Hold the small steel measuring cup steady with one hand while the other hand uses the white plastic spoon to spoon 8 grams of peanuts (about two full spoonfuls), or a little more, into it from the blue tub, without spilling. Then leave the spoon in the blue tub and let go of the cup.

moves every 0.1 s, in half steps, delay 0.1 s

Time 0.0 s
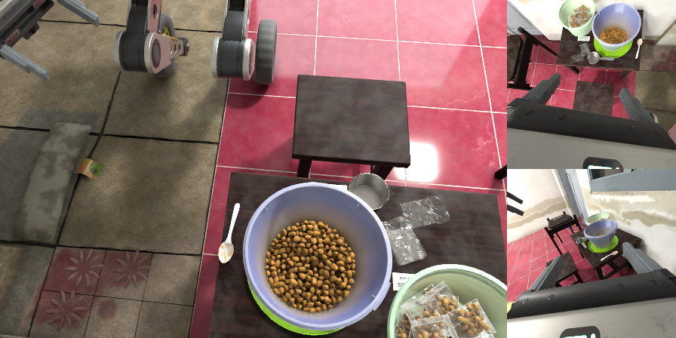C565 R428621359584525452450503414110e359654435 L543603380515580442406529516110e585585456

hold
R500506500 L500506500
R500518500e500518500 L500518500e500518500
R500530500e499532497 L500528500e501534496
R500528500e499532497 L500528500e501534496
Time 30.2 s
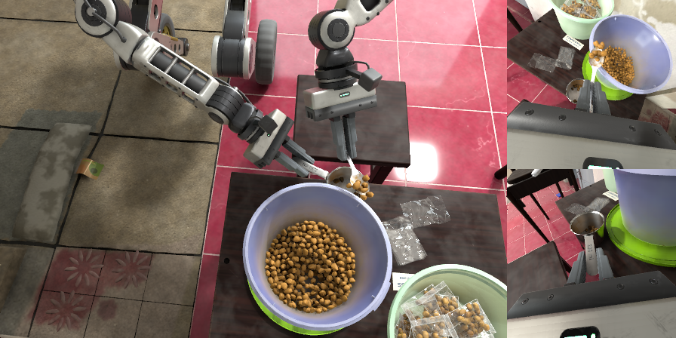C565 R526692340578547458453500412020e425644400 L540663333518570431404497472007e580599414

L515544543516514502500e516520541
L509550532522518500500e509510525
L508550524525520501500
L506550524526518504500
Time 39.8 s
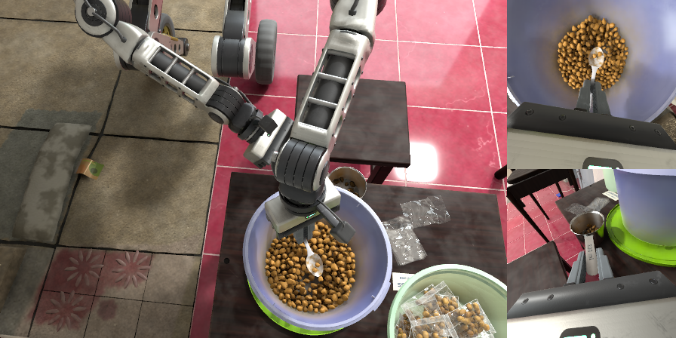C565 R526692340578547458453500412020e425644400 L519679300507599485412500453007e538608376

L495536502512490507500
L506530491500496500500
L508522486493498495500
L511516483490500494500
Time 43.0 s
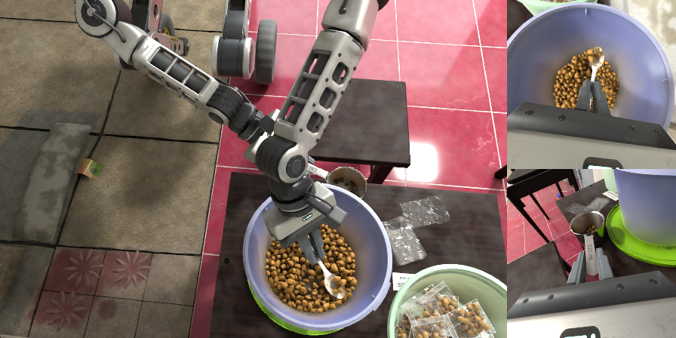C565 R526692340578547458453500412020e425644400 L525678290530583453415500447007e538605376

L503490503499502497500
L505478509499504497500
L512460518500508496500
L518444526498512493500
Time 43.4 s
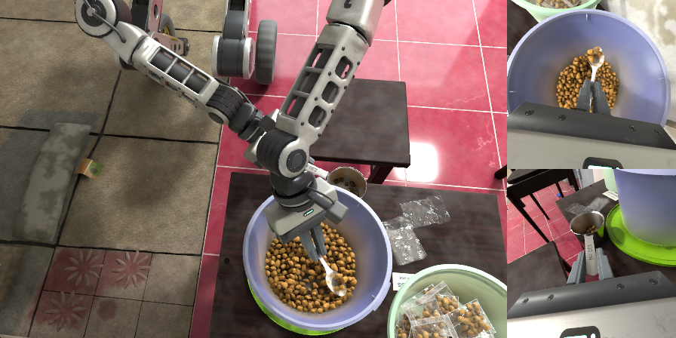C565 R526692340578547458453500412020e425644400 L526675291530582452414501449007e540604377

L522432532498516493500
L523430539499518491500
L524442548499516491500
L523460556498514495500e557470546
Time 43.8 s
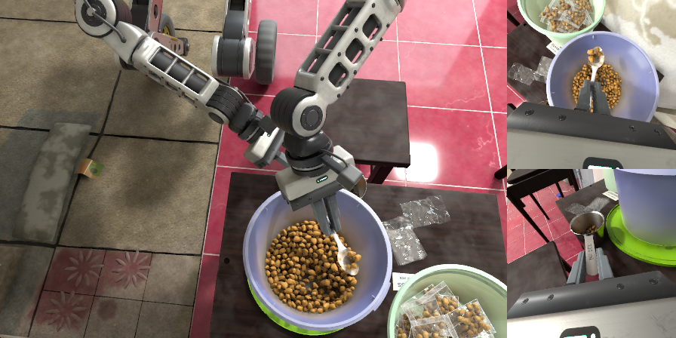C565 R526692340578547458453500412020e425644400 L530660299529580447409506460007e552595383

L522484569499512497500
L522504580498510499500
L523516584498508499500
L520518585498508499500e558526566
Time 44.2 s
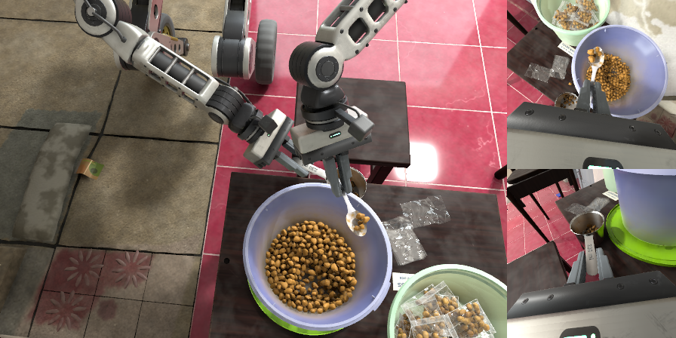C565 R526692340578547458453500412020e425644400 L535657315525578443406507468007e566591395

L520518585498508499500e556534571
L521520583500510500500e550528575
L520526575501510503500
L516534562503510503500
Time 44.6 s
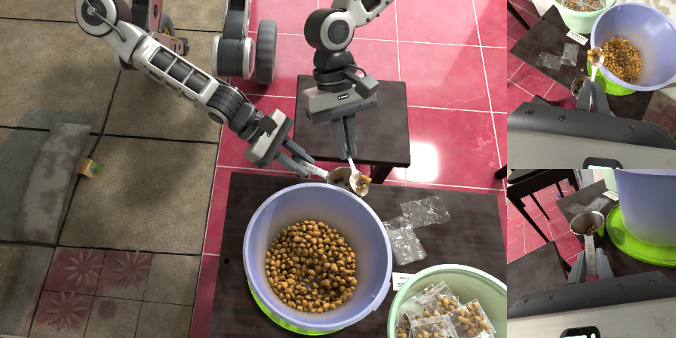C565 R526692340578547458453500412020e426644400 L540661333521577440403507475007e578597411

L513544548509514504500
L511550532512516507500
L508554523514516508500
L508556518515514510500
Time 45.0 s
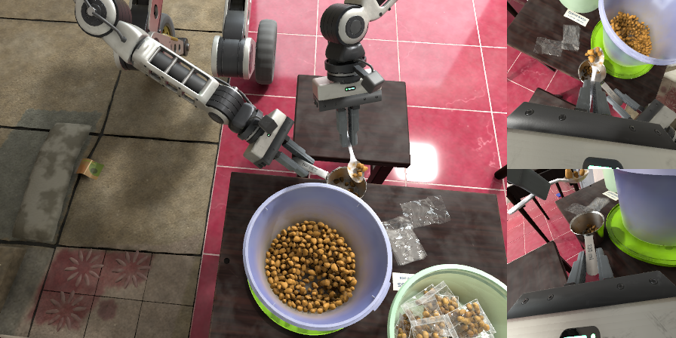C565 R526692340578547458453500412020e425644400 L543671343512582444401504485007e583601422

L506546513518510515500
L503534510519506523500
L499516504522496532500
L497502501523486539500
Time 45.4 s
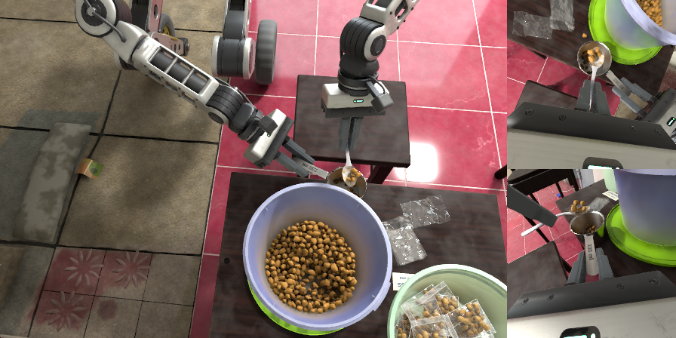C565 R526692340578547458453500412020e425644400 L543680346496589455401492491007e584603424

L494490498521482545500
L495486496521480549500
L496486494521478551500
L496488494519478550500
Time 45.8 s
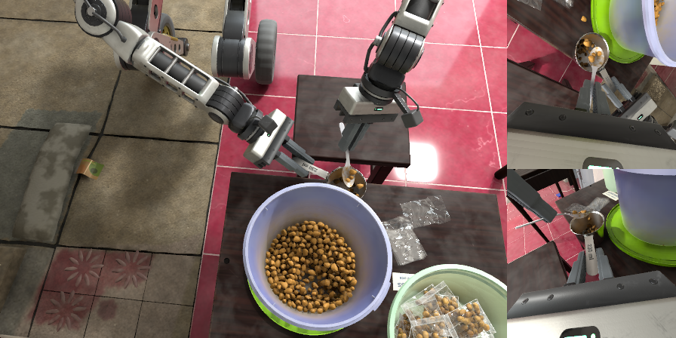C565 R526692340578547458453500412020e425644400 L543678345470590468412461474007e584603425

L498488495517478550500
L500490496516478552500
L502490494516478553500
L502490494516478553500
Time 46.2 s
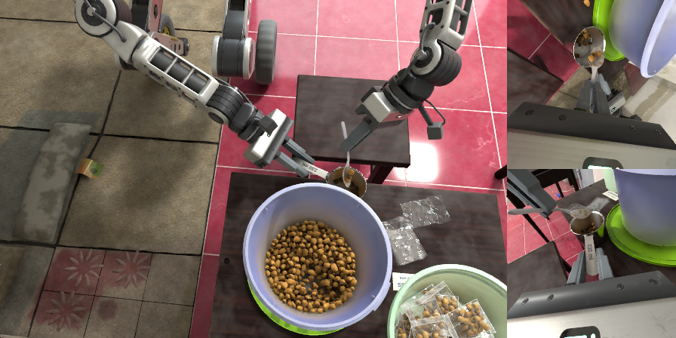C565 R526692340578547458453500412020e425644400 L543676344443577472437437454007e584604424

L505492493517478554500
L507494492519476557500
L510494491519476561500
L512494492521476562500
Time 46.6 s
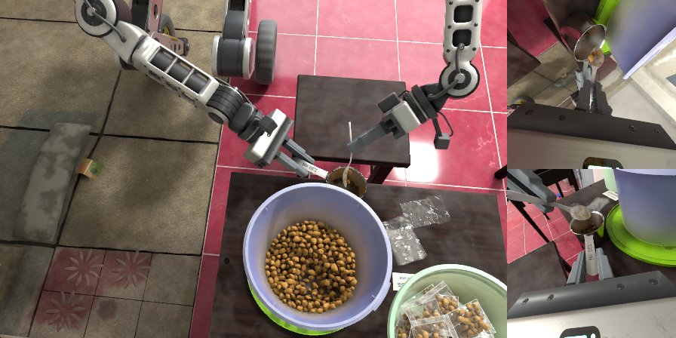C565 R526692340578547458453500412020e425644400 L544675342420552469476426437007e582607421

L514496491523478563500
L517496489525480563500
L517498489525484557500
L514500491522488547500
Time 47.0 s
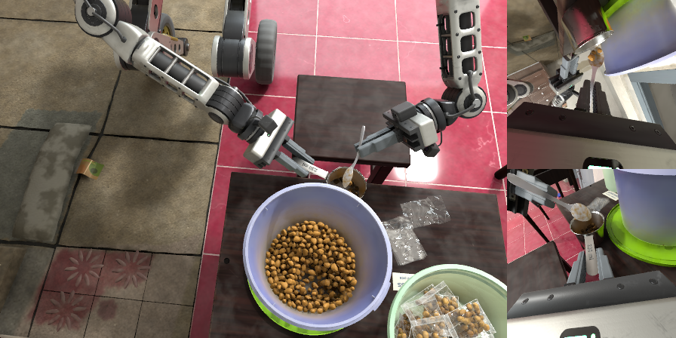C565 R526692340578547458453500412020e425644400 L548674340409518462520439424007e578616413

L509502495517492534500
L505500498511494521500
L503500497505496510500
hold
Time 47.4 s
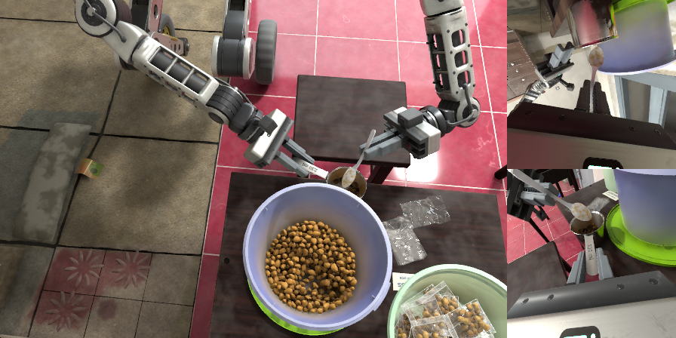C565 R526692340578547458453500412020e425644400 L550674339409502458537454419007e574625410

hold
hold
hold
L497496501497502492500
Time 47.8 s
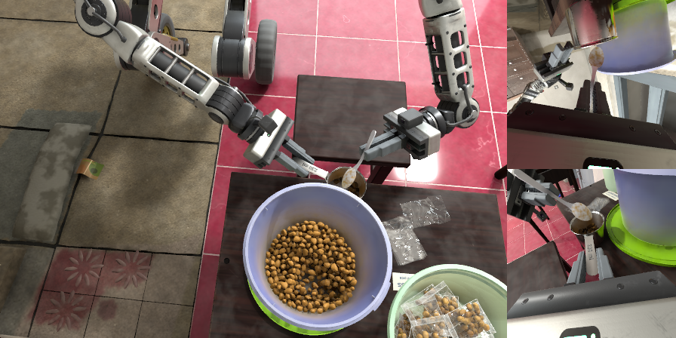C565 R526692340578547458453500412020e426644400 L550674339410501457537454419007e573626409

L494490504490506481500
L489476506482510465500
L484462507474514451500
L485436505471522443500
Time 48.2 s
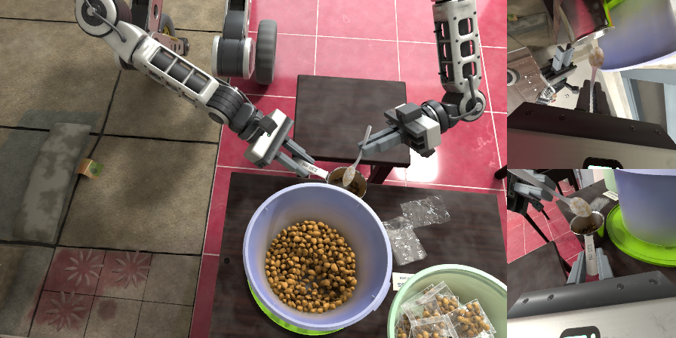C565 R526692340578547458453500412020e426644400 L548670340409514462523440423007e577619412

L488412504471528442500
L489404500473530444500
L488410493476532446500
L480438475481536443500
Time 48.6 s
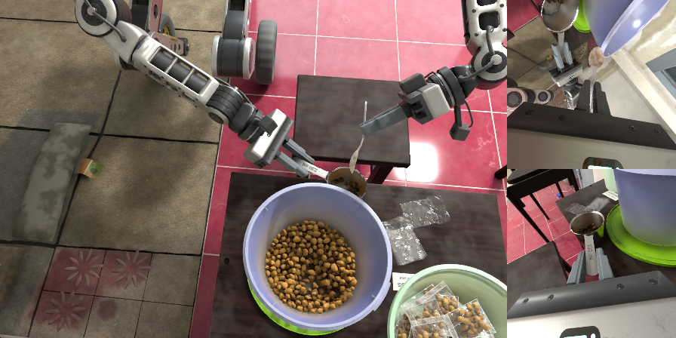C565 R526692340578547458453500412020e426644400 L545652340415545473479424439007e583606422

L470470456488538442500e471466433
L460506437494538440500
L453528423497538437500
L450546420501538438500
